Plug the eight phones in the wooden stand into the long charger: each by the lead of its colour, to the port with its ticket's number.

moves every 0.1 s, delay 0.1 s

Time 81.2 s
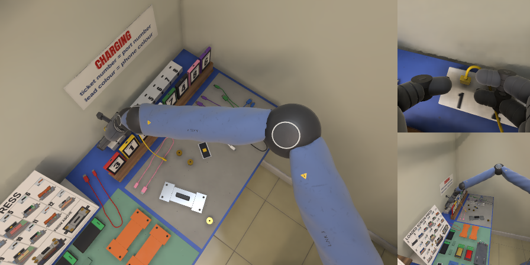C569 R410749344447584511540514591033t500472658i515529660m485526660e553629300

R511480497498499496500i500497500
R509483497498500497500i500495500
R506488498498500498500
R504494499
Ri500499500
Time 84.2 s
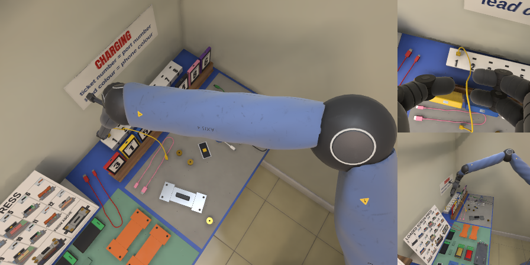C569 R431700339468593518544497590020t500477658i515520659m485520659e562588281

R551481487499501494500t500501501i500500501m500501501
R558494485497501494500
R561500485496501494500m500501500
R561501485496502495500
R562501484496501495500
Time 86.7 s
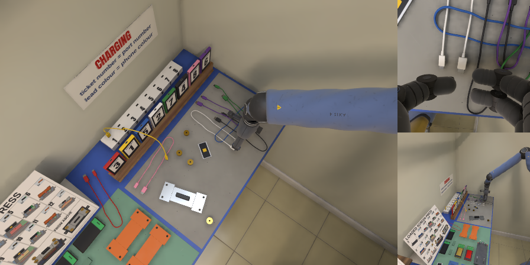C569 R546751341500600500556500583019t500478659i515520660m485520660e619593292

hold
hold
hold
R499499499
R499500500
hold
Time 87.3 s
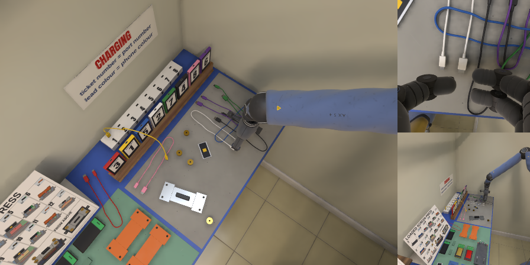C569 R546751341500600500556500583019t500478659i515520660m485520660e619594292

R500499499
hold
hold
R499502500
R496506501
R493513502500499500500
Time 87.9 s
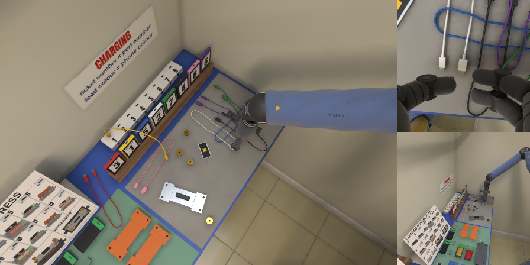C569 R545752341500600500556500583019t500478659i515520660m485520660e618595293

R491518503
R491521503500499500500
R493519502e489521513
R497515501
R499511501
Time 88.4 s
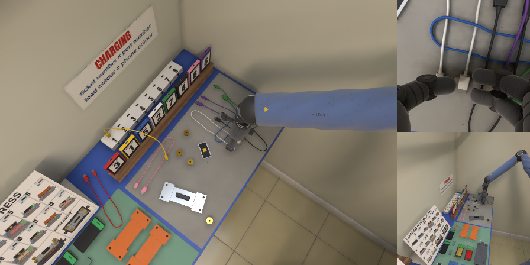C569 R541763343500600499554500584019t500478659i515520660m485520660e613603298

R500507500
R500504499
hold
R501503499t500498501
Rt500498502
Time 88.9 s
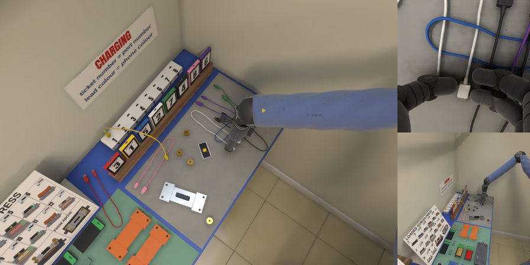C569 R541765343500600499554501584018t500480657i515520660m485520660e612604299

Rt500497502
Rt500497503
hold
Rt500502503i500495500m500495500
Rt500503502
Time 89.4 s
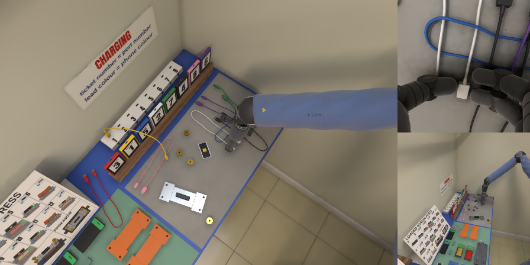C569 R541765343500600499554501584017t500480657i515519660m485519660e612604299

Rt500503501i500495500m500495500
Rt500503501i500495500m500495500
Rt500498501i500495500m500499500
Ri500495500
Ri500494500
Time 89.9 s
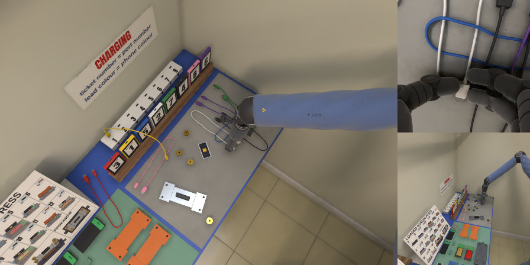C569 R541765343500600499554501584009t500482657i515512661m485515660e612604299

Ri500494499
Ri500494499m500501500
Ri500494499
Ri500494499
Rt500502501i500498498m500498499
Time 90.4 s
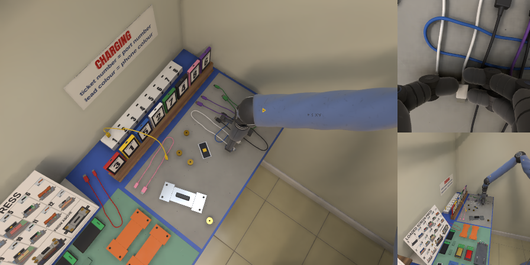C569 R541765343500600499554501584007t500482657i515507661m485516660e612604299

Rt500503500i500497497m500496499
hold
R500501498
R500498498
R500495498
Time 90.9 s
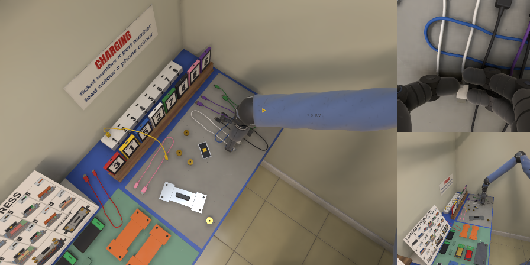C569 R541765343500600499554500584006t500483657i515507661m485515660e612604299

R500492498t500503500
R500488498
R500485499m500496498
R501483499t500504498i500496498
R501481500t500505497m500495498
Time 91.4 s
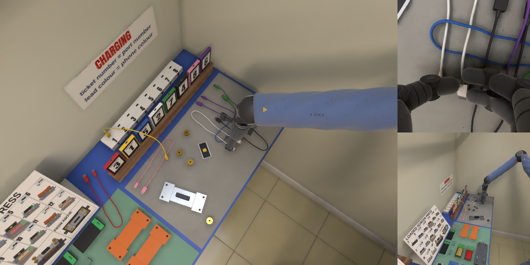C569 R540759343500600500554500584005t500483659i515506660m485514660e613600296

R500481500
R500488499
hold
Ri500496498
hold
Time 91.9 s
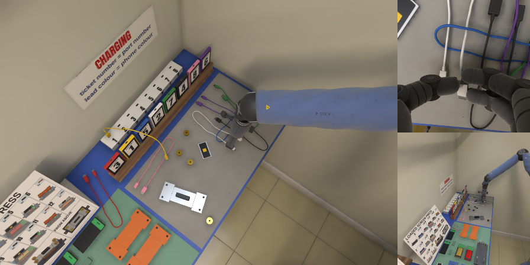C569 R540755343500600500554500584005t500483659i515506660m485514661e614597295

hold
hold
R501498499
hold
R501498499
hold
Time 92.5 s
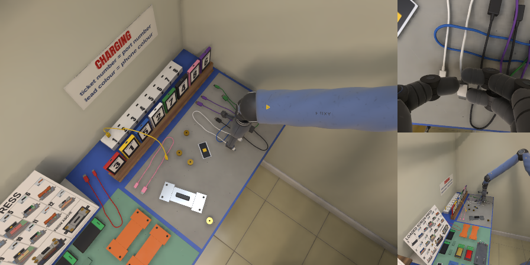C569 R540755343500600500554500584005t500483659i515506660m485514661e614597295

hold
R501498499
R504498497t500507496i500495497m500493497
R508497494t500508496i500494497
R513495489500501500500e511500499
R519493485500502500500
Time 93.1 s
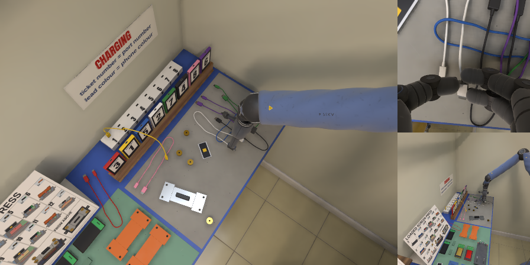C569 R544754341500600500555500584004t500483659i515505660m485515661e617596293

R525492480500502500500t500509495m500492496
R529490477500502500500
R529489475500502500500
R528488474499502500500
R528486474499502500500
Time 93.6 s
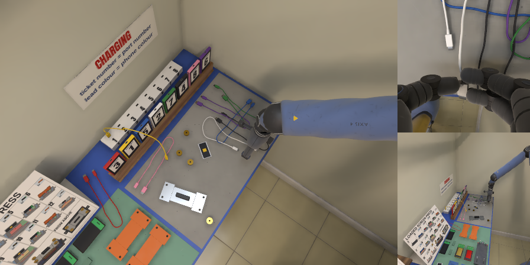C569 R558749329500600500558500581004t500483659i515505660m485515661e630588286

R526484474
R525483473e523488483
R524481472
R520478474
R516476476e518487482
